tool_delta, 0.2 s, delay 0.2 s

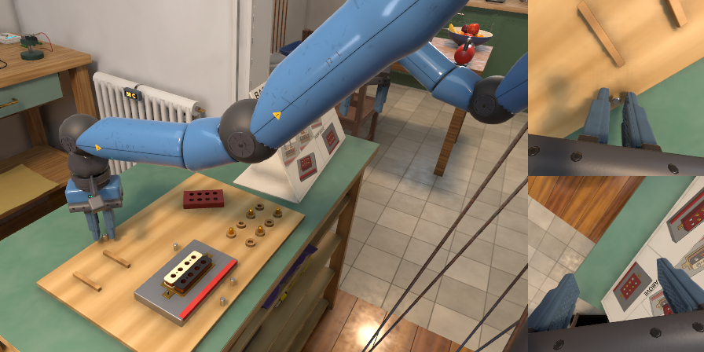R 283 410 993, 0 100 0, -95 0 -31, 94. L -303 560 632, 1 100 0, -97 1 -24, 19. Base. Camera 598, 3 54 84, 100 -5 0

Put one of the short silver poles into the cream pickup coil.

R500500500 L501500500500500500481 B500500500
